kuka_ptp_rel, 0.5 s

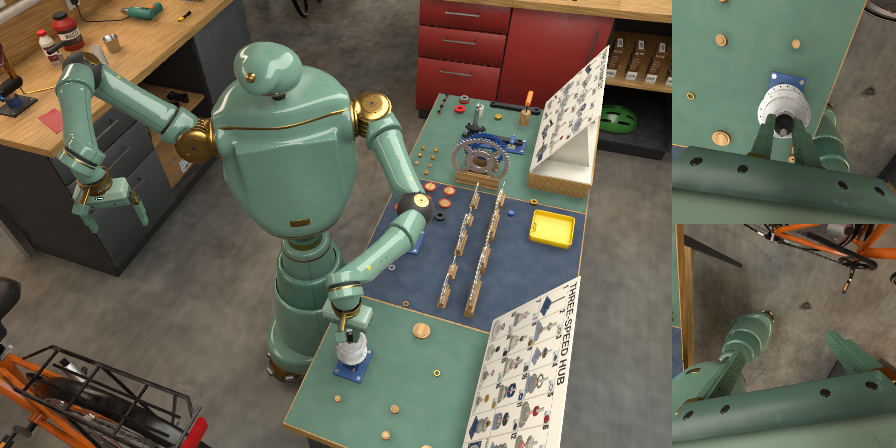R joints 18 138 -9 116 164 -93 39, 307 -419 1269, 0 0 -100, 0 -100 0, 110. L joints 76 15 -75 69 108 -115 -122, 545 91 1000, 0 1 -100, -51 -86 -1, 24. Torso joints 408. Base. Camera 1225 53 2143, -68 3 -73, 13 99 -8

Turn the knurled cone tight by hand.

R: PTP_REL {A1 -0.15, A2 0.04, A3 0.12, A4 -0.04, A5 0.03, A6 0.03, A7 0.03}
L: PTP_REL {A1 -2.73, A2 -0.63, A3 4.66, A4 0.21, A5 -2.14, A6 -3.52, A7 -41.20}
L: GRIP(0.0)
